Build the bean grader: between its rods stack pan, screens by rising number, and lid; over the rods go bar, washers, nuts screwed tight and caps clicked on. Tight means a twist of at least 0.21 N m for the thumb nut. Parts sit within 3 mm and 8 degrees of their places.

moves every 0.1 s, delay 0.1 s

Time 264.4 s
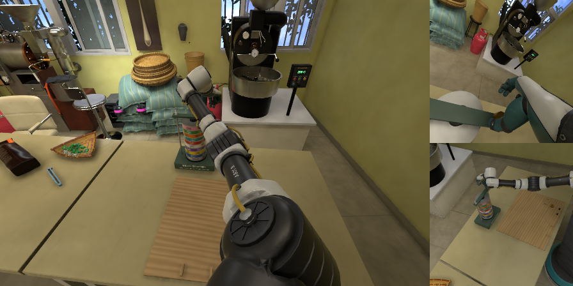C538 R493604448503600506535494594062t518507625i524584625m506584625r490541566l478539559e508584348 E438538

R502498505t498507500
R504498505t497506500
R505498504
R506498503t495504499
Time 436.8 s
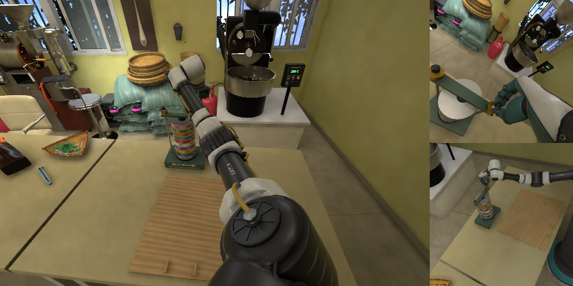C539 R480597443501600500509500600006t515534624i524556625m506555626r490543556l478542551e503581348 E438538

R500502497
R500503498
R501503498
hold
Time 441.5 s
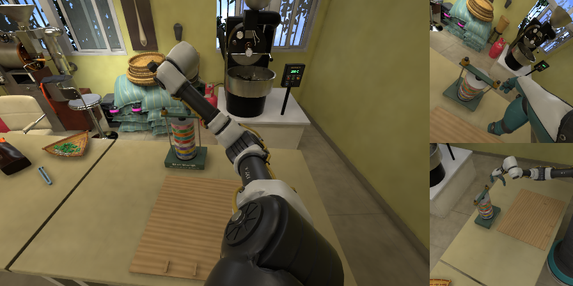C538 R477582413500600500508500600080t515499624i524594625m506594625r490540566l478539560e522585348 E438538

hold
hold
R499498499
hold
hold
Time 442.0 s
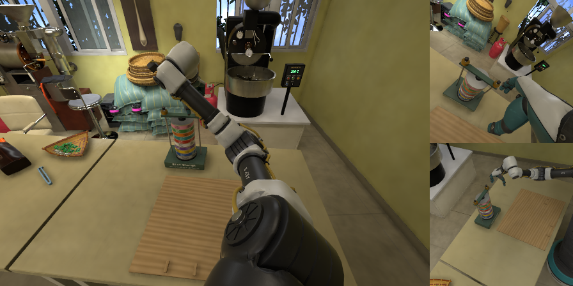C538 R477582413500600500508500600080t515499624i524594625m506594625r490540566l478539560e522585348 E438538

hold
hold
hold
hold
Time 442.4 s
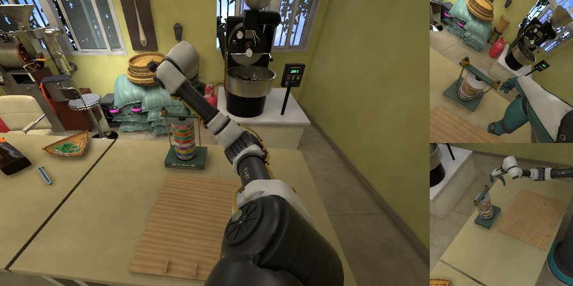C538 R476582413500600500508500600080t515499624i524594625m506594625r490540566l478539560e522585348 E438538

hold
hold
hold
hold
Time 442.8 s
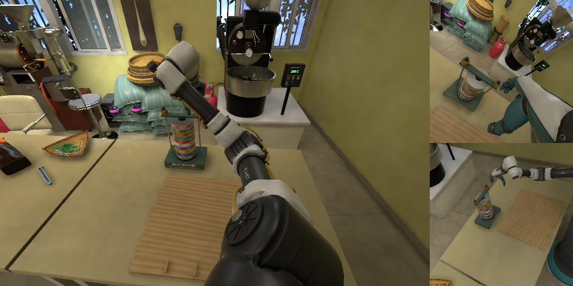C538 R476582413500600500508500600080t515499624i524594625m506594625r490540566l478539560e522585348 E438538

done
